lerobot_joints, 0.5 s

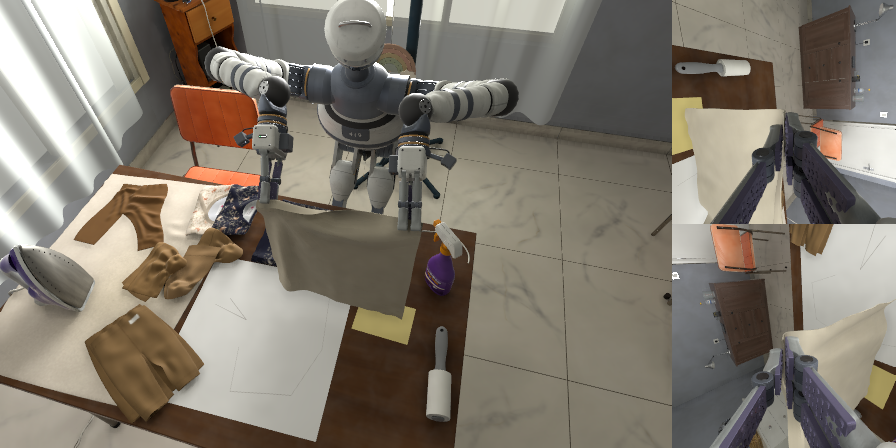R joints 152 24 78 84 -99 -63 -23, 603 -68 365, 81 14 -57, -58 8 -81, 2. L joints 155 39 73 87 -104 -72 -41, 605 243 371, 81 14 -57, 58 -8 81, 2. Torso joints 380. Camera 1167 271 1064, -59 -19 -78, -27 96 -3
{"right_j1.pos": 151.8, "right_j2.pos": 23.9, "right_j3.pos": 77.7, "right_j4.pos": 83.9, "right_j5.pos": -98.9, "right_j6.pos": -63.4, "right_j7.pos": -23.2, "right_grip.pos": 2, "left_j1.pos": 155.4, "left_j2.pos": 39.1, "left_j3.pos": 73.0, "left_j4.pos": 87.5, "left_j5.pos": -104.0, "left_j6.pos": -72.2, "left_j7.pos": -41.0, "left_grip.pos": 1, "t1.pos": 379.6}

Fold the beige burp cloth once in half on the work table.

{"right_j1.pos": 153.7, "right_j2.pos": 24.9, "right_j3.pos": 77.9, "right_j4.pos": 86.7, "right_j5.pos": -97.9, "right_j6.pos": -64.8, "right_j7.pos": -21.9, "right_grip.pos": 0, "left_j1.pos": 157.4, "left_j2.pos": 40.4, "left_j3.pos": 73.1, "left_j4.pos": 90.4, "left_j5.pos": -103.1, "left_j6.pos": -73.9, "left_j7.pos": -40.2, "left_grip.pos": 0, "t1.pos": 379.7}
